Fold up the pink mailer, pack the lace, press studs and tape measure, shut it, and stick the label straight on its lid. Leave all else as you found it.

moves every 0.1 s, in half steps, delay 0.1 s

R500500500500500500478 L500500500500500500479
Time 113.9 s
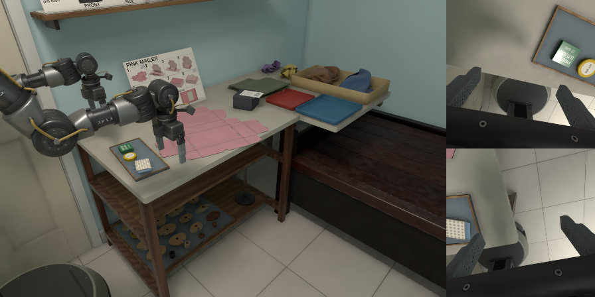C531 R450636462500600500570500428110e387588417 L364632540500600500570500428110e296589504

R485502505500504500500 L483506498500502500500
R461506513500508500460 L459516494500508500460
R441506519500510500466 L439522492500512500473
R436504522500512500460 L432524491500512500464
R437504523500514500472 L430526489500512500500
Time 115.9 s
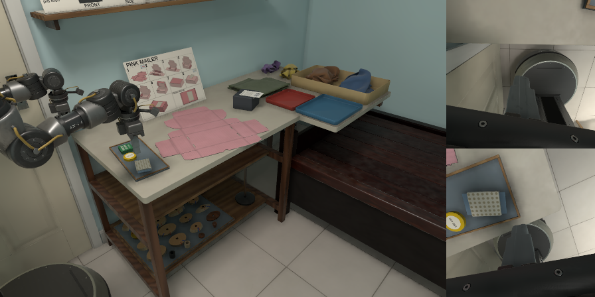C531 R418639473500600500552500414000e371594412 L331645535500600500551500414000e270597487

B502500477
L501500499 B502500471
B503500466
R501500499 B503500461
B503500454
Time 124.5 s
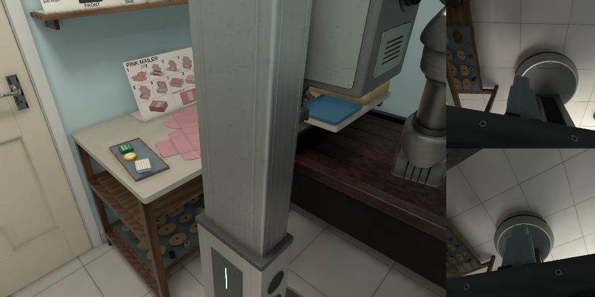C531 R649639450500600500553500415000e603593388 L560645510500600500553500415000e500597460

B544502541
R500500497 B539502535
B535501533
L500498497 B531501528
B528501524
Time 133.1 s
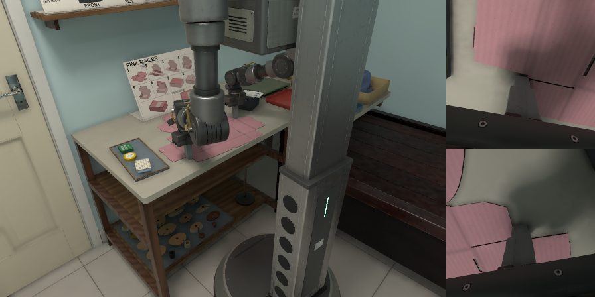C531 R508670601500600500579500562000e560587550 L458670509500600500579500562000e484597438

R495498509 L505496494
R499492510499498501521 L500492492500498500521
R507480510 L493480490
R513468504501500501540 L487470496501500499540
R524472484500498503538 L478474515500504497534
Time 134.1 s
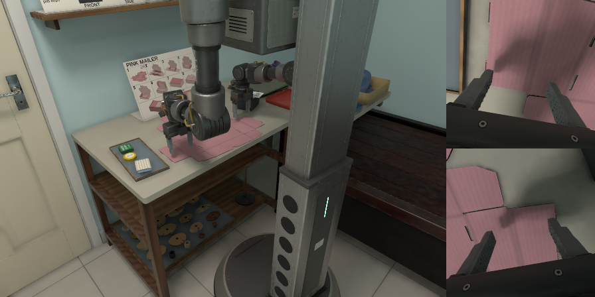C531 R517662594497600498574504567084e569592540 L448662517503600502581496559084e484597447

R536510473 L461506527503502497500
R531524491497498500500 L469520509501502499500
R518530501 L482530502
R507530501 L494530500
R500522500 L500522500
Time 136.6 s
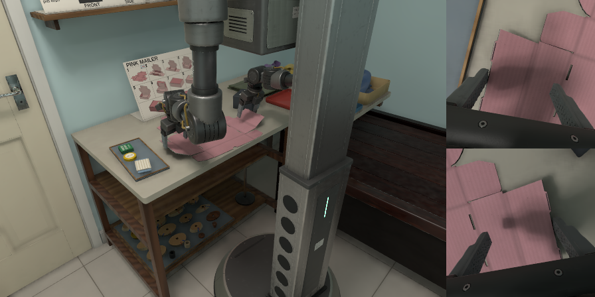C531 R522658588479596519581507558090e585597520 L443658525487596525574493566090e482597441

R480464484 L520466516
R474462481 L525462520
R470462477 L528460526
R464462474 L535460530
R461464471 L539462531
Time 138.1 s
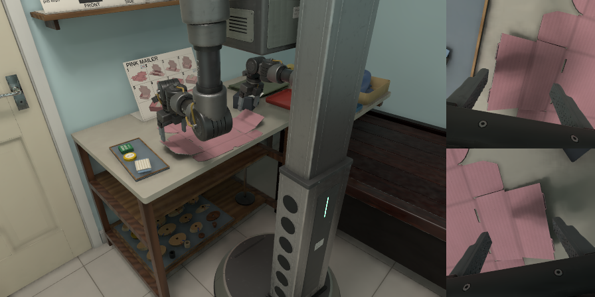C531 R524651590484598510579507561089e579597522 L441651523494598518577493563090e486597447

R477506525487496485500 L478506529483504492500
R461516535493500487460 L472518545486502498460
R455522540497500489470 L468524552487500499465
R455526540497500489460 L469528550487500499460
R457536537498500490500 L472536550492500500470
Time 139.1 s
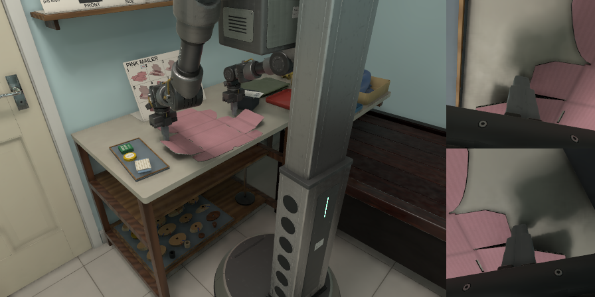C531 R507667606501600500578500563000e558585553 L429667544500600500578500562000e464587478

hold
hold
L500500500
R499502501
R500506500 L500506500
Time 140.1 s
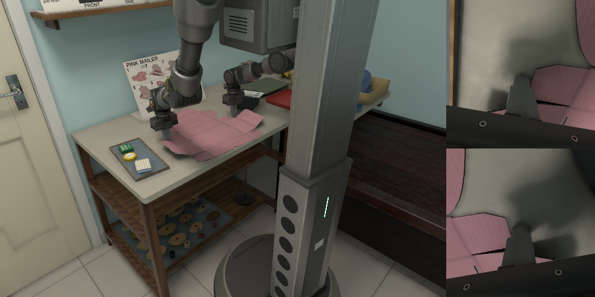C531 R507670605500600500578500563000e556584554 L430670544500600500578500562000e463586479

R491508492 L509506508
R488508489 L510506510
L510506510
hold
R491506492 L504504504
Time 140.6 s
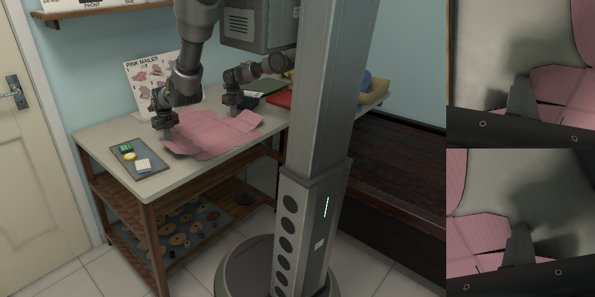C531 R506670605501600501578499562000e555584554 L431670545499600500578500562000e463586480

R491502495 L504500504
R491496495 L503492503
R491486495 L503484503
R491476492 L507474504
R490468490 L512468508
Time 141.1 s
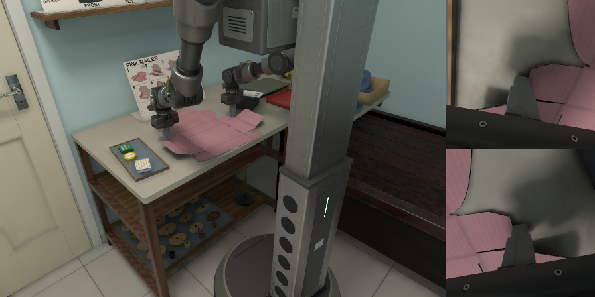C531 R505668604501600500578499562000e556584553 L431668545500600500578500563000e464586479

R487466488 L516466512
R481466485 L519466515
R475468480 L526468519
R469470474 L532472524
R465478470 L538478527
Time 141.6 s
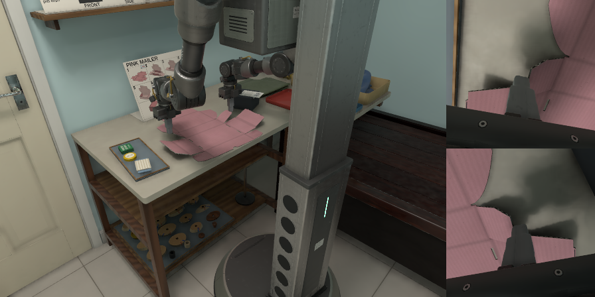C531 R502659602501600501578499562000e557586550 L434658547499600500578501563000e466587478

R459488467 L542488531
R459500467496500504500 L541498530501500496500
R464500474495500506500 L533496529505500494500
R467500474493500507500 L532498524507500493500
R469500474493500510500 L532502522508500491500
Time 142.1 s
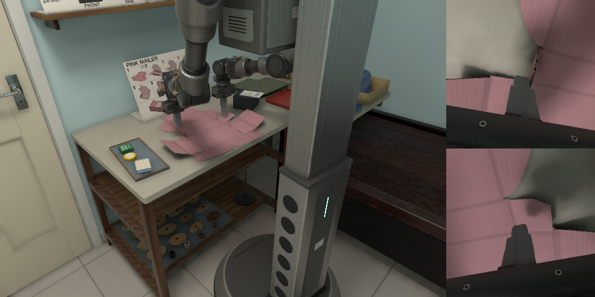C531 R493656594498600498578502562000e553585546 L443656555502600502578497562000e470587482

R471504473492500512500 L532506524508500488500
R472512477490500513500 L529512525510500487500
R472520480492500512500 L525518523510500490500e505494513
R477526484493500510500e490492505 L520526516508500491500e496494510
R485532486495500506500e493492513 L514534511505500494500e492492512
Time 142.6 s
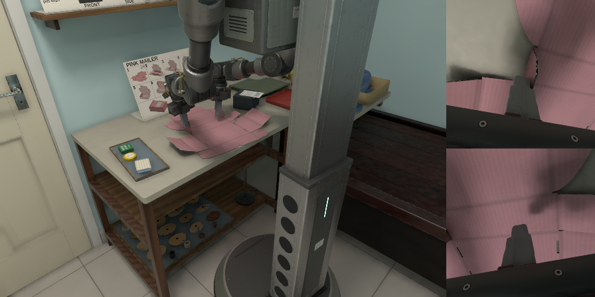C531 R485659588488599491577515562000e548584543 L451659561511599509577485562000e474585486

R494538495496500504500e492492517 L509540505505500494500
R499540501e491492516 L507550498
R499536507497500503500 L506558497
R496526510 L508562497
R495508509499500499500 L495508509499500499514 B500500500
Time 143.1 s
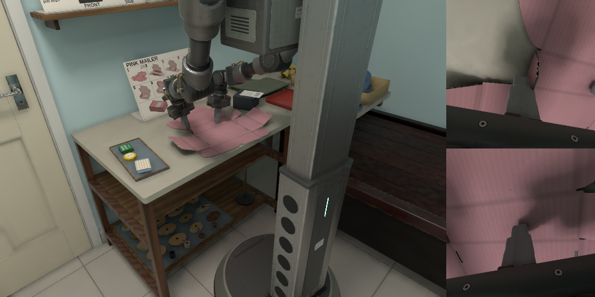C531 R485667586485598488576519562000e545581547 L450661561514598515577479561000e472583488

R495498509 L498506511499500499505
hold
hold
hold
R500496497 L498494496
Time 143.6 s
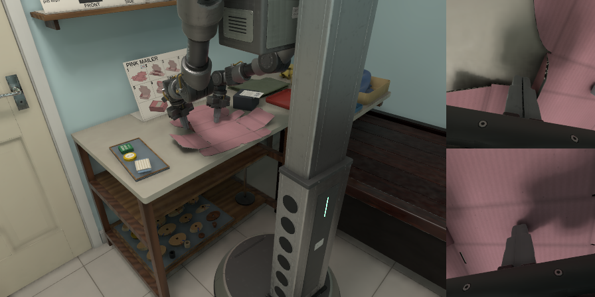C531 R484667587485598488577519561000e546582547 L450662563515598514576479561000e472584488

hold
hold
R501502501 L501502501
hold
L501500499
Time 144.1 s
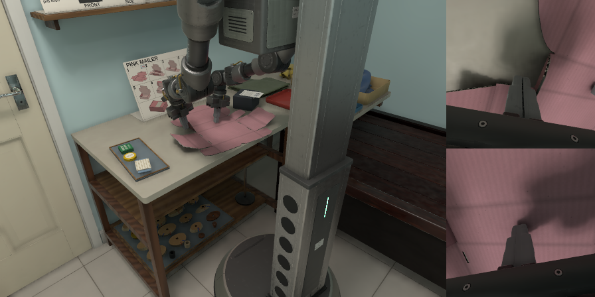C531 R484667587485598488577519561000e546582547 L450662563515598514576479561000e472584488

hold
R500502500
hold
hold
hold
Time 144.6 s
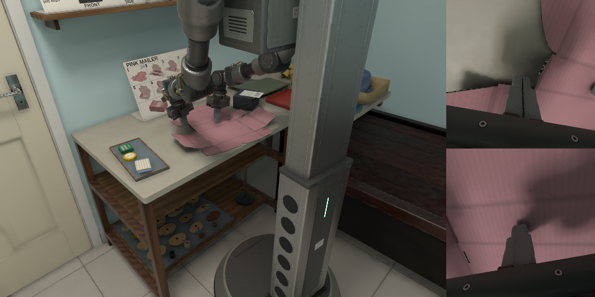C531 R484667587485598488577519561000e546582547 L450662563515598514576479561000e472584488

R520472511503510497500 L490498493499506501500
R543450524505520494500 L480496489499510501500
R571458542507516493500 L471498487496512502500
R591482555507506490500 L473502485496512502500
R602496566507502490500 L478512491497508503500
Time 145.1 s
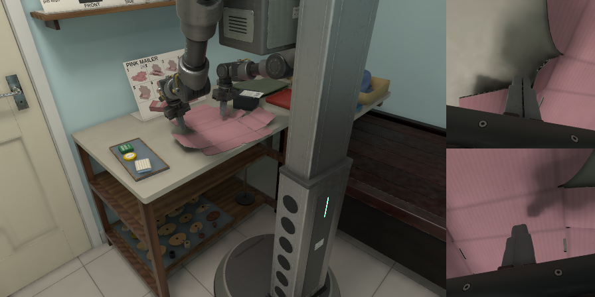C531 R495660593488599493583513555000e552586543 L445662560515598511581481556000e469583488

R604500568507500490500 L489522498497504503500
R604504568505500489500 L497526503
R598510562505500489500 L503526503
R571528545505500491500 L504516501
R539546523505500494500 L501506501
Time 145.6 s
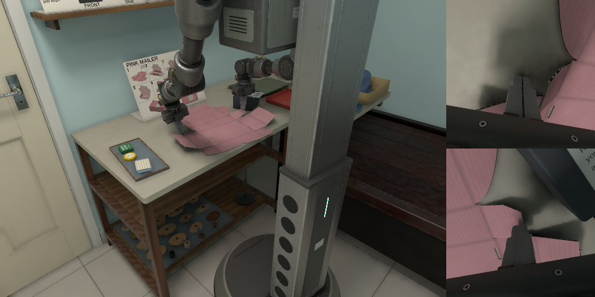C531 R522662611498600499584502555000e567589550 L444667560514599509583483554000e465580491

R513542510503500497500
R503528503
R499518499
R499512499
hold
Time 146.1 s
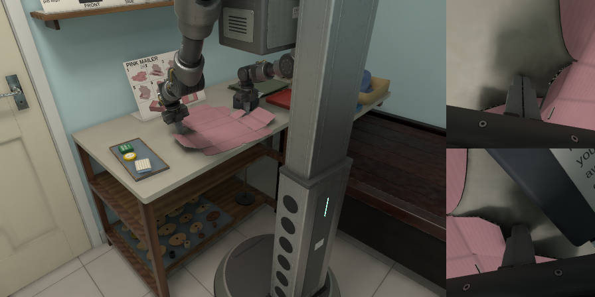C531 R524670612500600500584500555000e567588553 L444668560514599510583483554000e465580491

R500504500
hold
hold
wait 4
R498494496 L500492503504500493500
R497484494 L500480503508500486500
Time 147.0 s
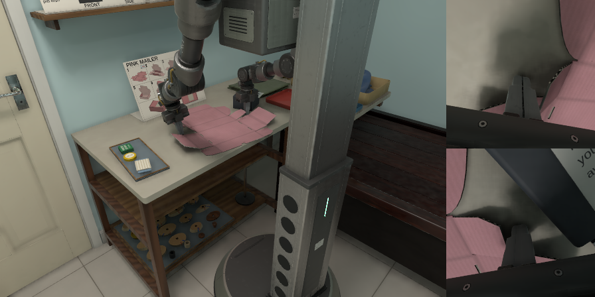C531 R524670612500600500584500555000e567588553 L444668560514598510583483554000e465580491

R493478493 L503474503511500483500
R491480492 L507474501509500484500
R493488493 L511480505508500488500
R494496497 L513486507505500491500
R493500499 L511490505503500494500
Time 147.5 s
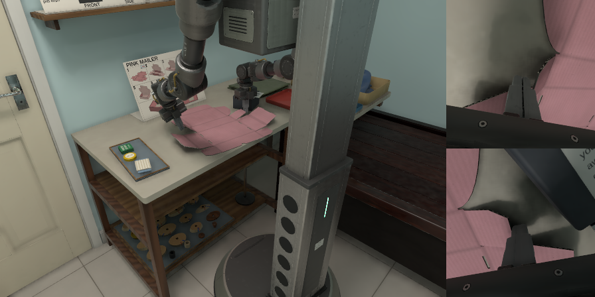C531 R522666610499600500584500555000e568589551 L446662561527595518579468552000e466582490

R489500498500498500500 L504492501
R481500493500496500500 L498492493500498500500
R474500489500496500500 L492490485500496500500
R467498488500494500500 L485492478500494500500
R463498487500492500500 L478494474500492500500
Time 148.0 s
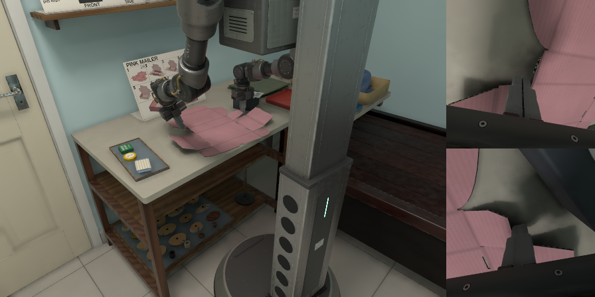C531 R516666608500600500582500557000e564588551 L445659559528594519577466554000e469583487

R456498486500492500500 L474498470500492500500
R456500483500492500500 L472500468500492500500
R457498487500492500500 L472500468500492500500
R463500490500494500500 L475500471500494500500
R470500491500496500500 L480500478500496500500
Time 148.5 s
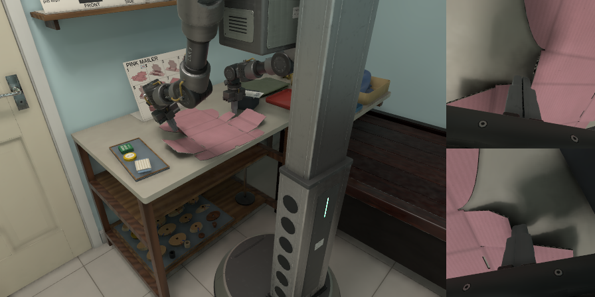C531 R506665605500600500578500563000e559586553 L439659552526594521574466559000e470586483

R477498492499496501500 L485500486500496500500
R486492492495498509500 L493500493
R490486493490500513500
R488480489485500519500
R483476486481500523500
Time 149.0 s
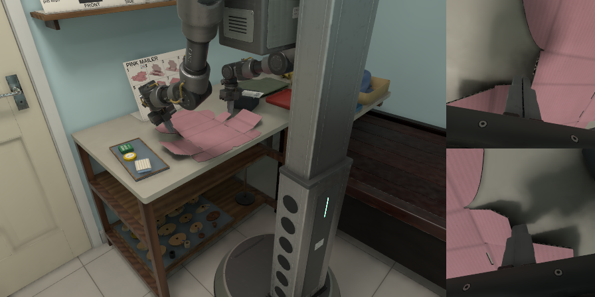C531 R502663603494600496577508564000e556585552 L436659549526594522572466560000e470587482

R480474484478500526500 L501500501
R475474480480498525500 L504498504
R474476478486500515500 L514492511497500503500
R472482477 L523488516495500506500
R472486477503500497500 L526490519495500509500
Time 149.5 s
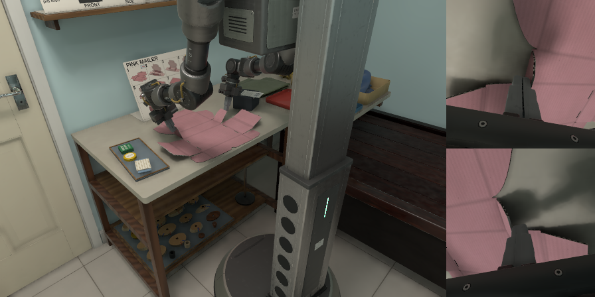C531 R495657598476595480573531561000e551584548 L438658551525595521573468561000e471587482

R475492477508500491500 L523494519493500510500
R477496478510500490500 L519496518490500510500
R481500482508500488500 L516498515490500510500
R490502490 L510498510
R497502497
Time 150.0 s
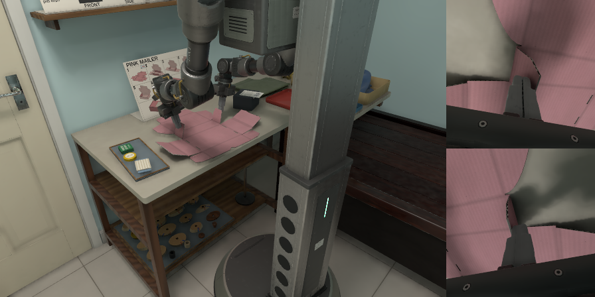C531 R490656593484598486575521563000e550584545 L443657555516598513575479563000e472587482

L501498501500500500500
hold
hold
hold
R488498492503500497500 L500502497497498503500
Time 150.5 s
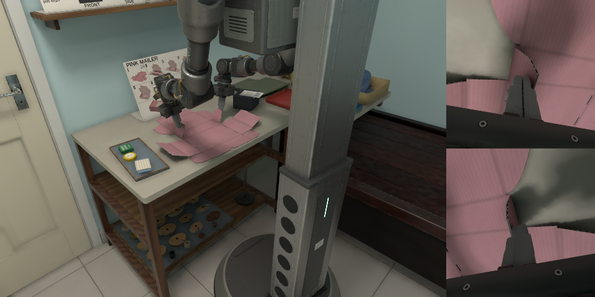C531 R490656593484598486575521563000e550584545 L443656555516598513575479563000e472587482

R475498482505498494500 L503504494495498506500
R470502477505498494500 L504504496
R472506477504500496500 L504504501497500503500
R474508478504500496500 L512506508496500504500
R478512482 L517512514
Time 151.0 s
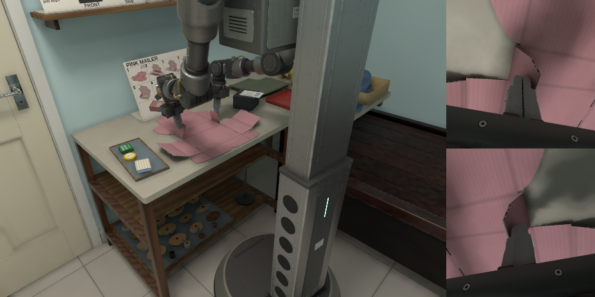C531 R483657588489599491575515564000e547583545 L445657555512599510575485564000e471587482

R480520484499500501500 L520520516500500500500
R485528486496500504500 L517530514504500496500
R491538492496500507500e493488519 L510538510505500494500
R496544496e495486526 L502542504504500496500
R500538500497500503500 L499536501
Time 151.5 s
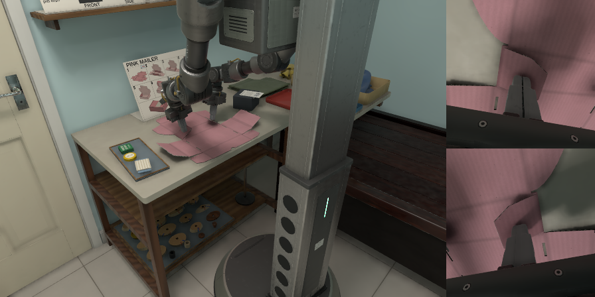C531 R480665585486598489575518564000e544580548 L448665558514598512575482564000e470584486

R500526500 L499528499
R501512501 L499514499
R501502501 L500506497
R503484503501500499500 L497490494
R509464508504500496500 L491466492497500503500
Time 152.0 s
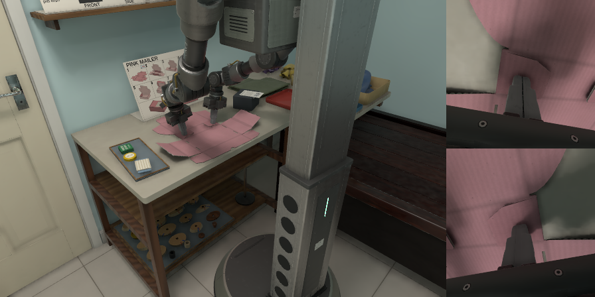C531 R480667585485598488575519564000e543578550 L448668558514598512575481564000e469583487

R523438519510500490500 L480440484493500510500
R540422527512500484500 L471424470488500516500
R564426522515500481500 L471428443484500517500
R582444509514500483500 L479444420484500517500
R593476480508500488500 L503474404489500512500
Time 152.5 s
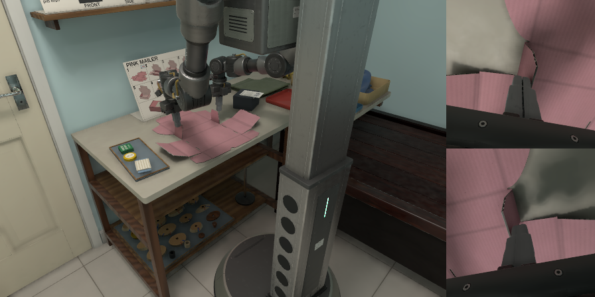C531 R493650590498600499576503565000e556587544 L441651547502600502576497565000e471590475

R595502457 L525502397
R597520443501500499500 L539520394
R597524443 L545524394
R594526441 L545526394
R593530442 L544528395
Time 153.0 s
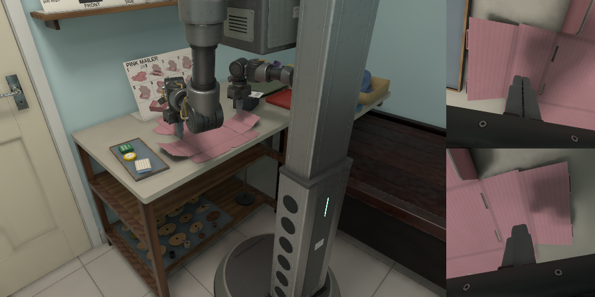C531 R517654577499600501576500565000e578596528 L451655520500600501576500565000e482597449

R583538447 L538534407
R572546453 L534542420
R550552465 L525550444
R529550481 L516548468
R511532494 L507532487
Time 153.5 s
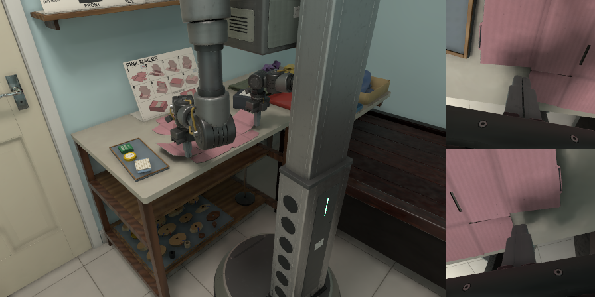C531 R533665566499600501576500565000e593597518 L459665502500600500576500565000e487597432

hold
R500500500
hold
hold
hold
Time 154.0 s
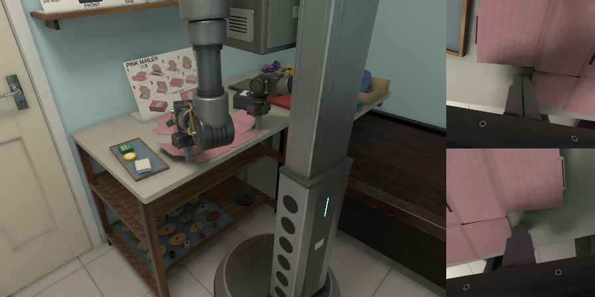C531 R534667566500600501576500565000e593597518 L459667502500600500576500565000e487597431

hold
Le486500503
L501500501e477500504
Le476500505
Le478500506
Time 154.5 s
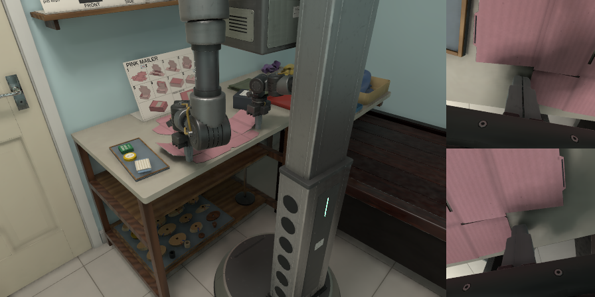C531 R534667566500600500576500565000e593597518 L459667502499600500576500565000e484597431

Le476500508
L500500500e473500511
Le471498511
Le468498511
Le464496512
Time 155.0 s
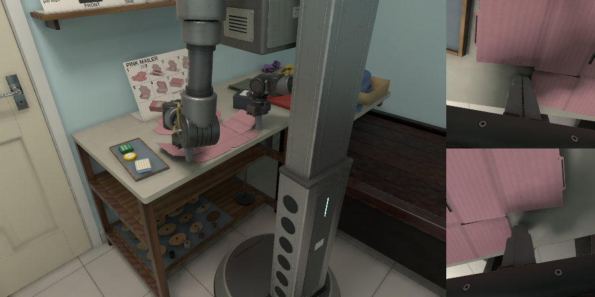C531 R534667566500600500576500565000e593597518 L459667502499600500576500565000e477596433

Le458496513
Le454494514
Le448490514
Le444486513
Le438484513
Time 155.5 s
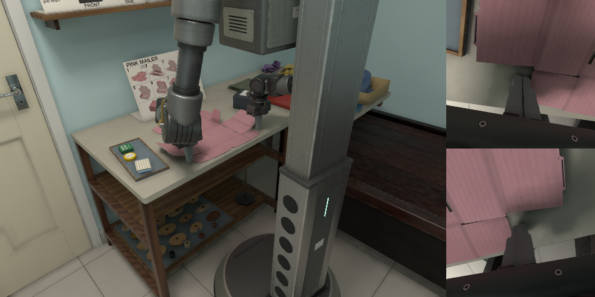C531 R534667566500600500576500565000e593597518 L459667502499600500576500565000e465595435

Le437482515
Le435480516
Le435476519
L500500500e437472520
Le438470525
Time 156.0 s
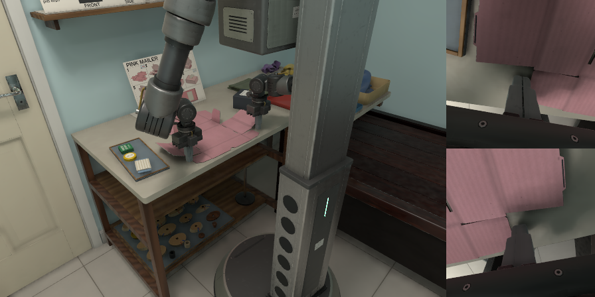C531 R534667566500600500576500565000e593597518 L459667502499600500576500565000e445588440

Le441470527
Le451472526
Re502500510
hold
Re503500520
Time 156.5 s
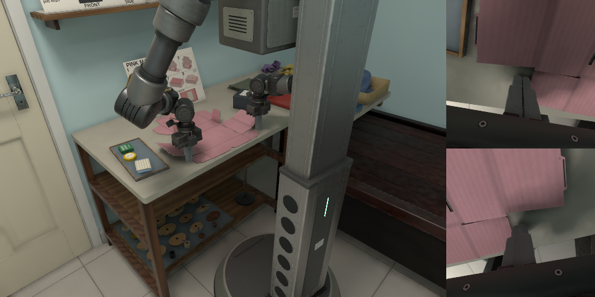C531 R534667566500600501576500565000e594597519 L459667502500600500576500565000e436583444

Re502498524
Re499498527 L500500500
Re498498526
R499500501e498498528
Re497498530
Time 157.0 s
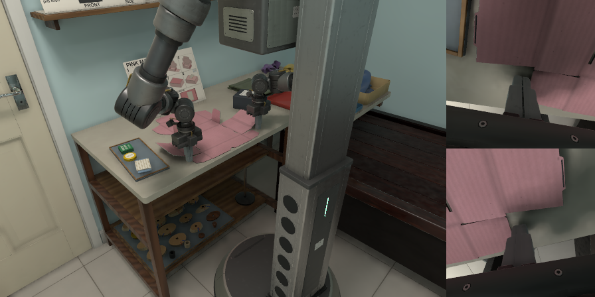C531 R534667566500600501576500565000e594597525 L459667502500600500576500565000e436583444

Re498498534
Re498496540
Re500492544
Re500490547
Re502488551
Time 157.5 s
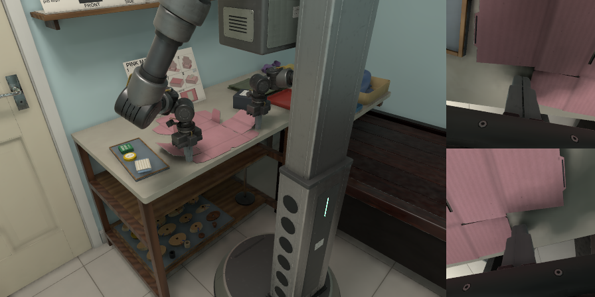C531 R534667566500600501576500565000e595596534 L459667502500600500576500565000e436583444

Re503486555
Re503484561
Re503480564
Re502478562
Re499474562
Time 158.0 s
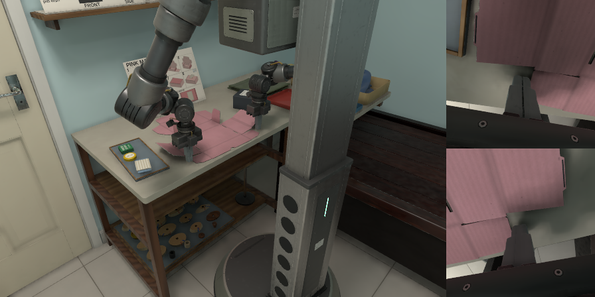C531 R534667566500600501576500565000e596592549 L459667502500600500576500565000e436583444

Re498472564
Re495470561
Re492470561
Re489468558
Re485464557
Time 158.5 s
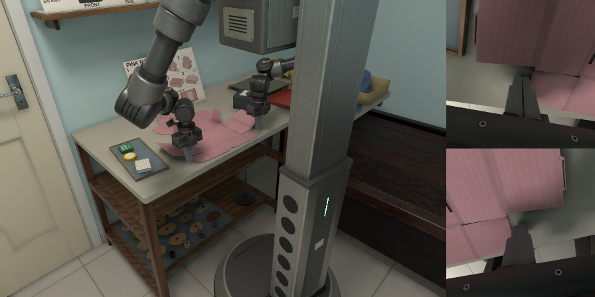C531 R534667566500600501576500565000e595583569 L459667502500600500576500565000e436583444

Re482464551
R500506500e484476534 L501508499
R499516501499498499500 L501516499500498500500
R497518500 L500518497
R499512499 L501512499
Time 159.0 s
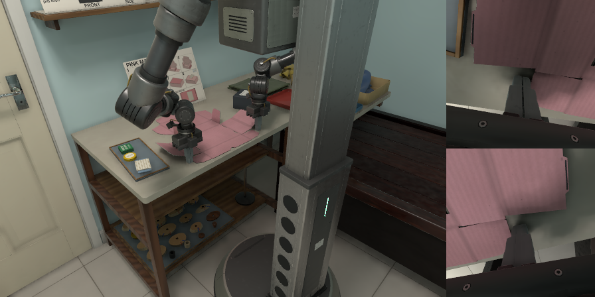C531 R534669566500600500576499565000e592578576 L459669502500600500576500565000e436583444

R497506494 L504508501
R494506492 L507508504
R493506490 L510508507
R490506488 L512508508
hold
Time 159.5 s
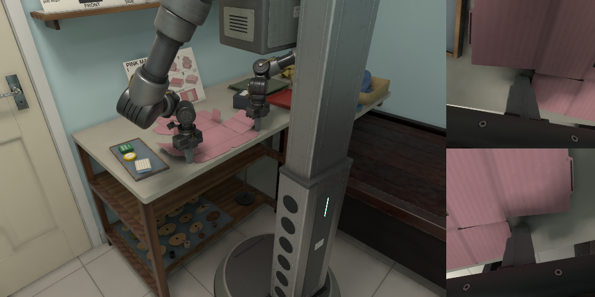C531 R533670566501600501576499566000e591578575 L459670502499600499576501565000e437584445

hold
R494504492 L512506508
R493500493 L512502508
R494492495 L512494508e495496506
R496484496 L507486507e487492507
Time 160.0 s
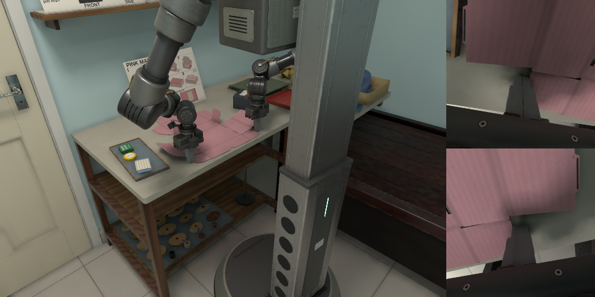C531 R532670565501600501576499566000e590579575 L460670502499600499576501565000e438584445

R493474493495500509500 L507474507507500493500e483490495
R490468490488500516500 L512468508512500484500e481488474
R487466488481500520500 L516466509518500478500e479486458
R483468484477500525500 L519468515522500474500
R480470481478500526500 L520470519522500474500
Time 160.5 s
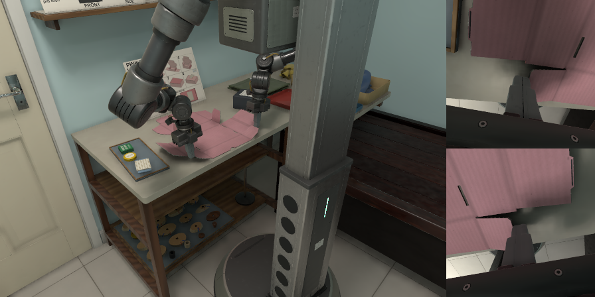C531 R531662563489599490575515564000e598576577 L462662504512599510575485565000e432581439

R474472478480498525500 L526472522523500475500
R472478474484498520500 L528480523518500481500
R472484477488500513500 L526486522511500488500
R475488480496500504500 L525488523
R475492480503500497500 L525490523499498501500
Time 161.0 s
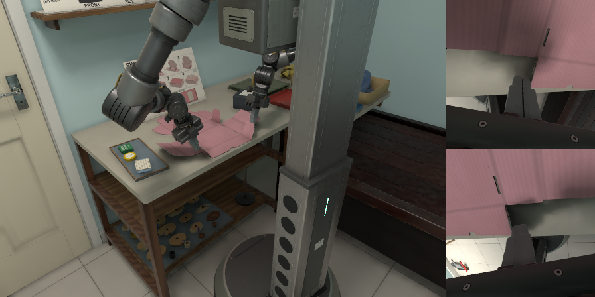C531 R525657558475594478571533562000e603576577 L467657509525594522572467562000e431580435

R475496477508500491500 L525496523492500509500
R472498477511500488500 L526498522489500512500
R480500484508500491500 L519500515492500509500
hold
L500500500
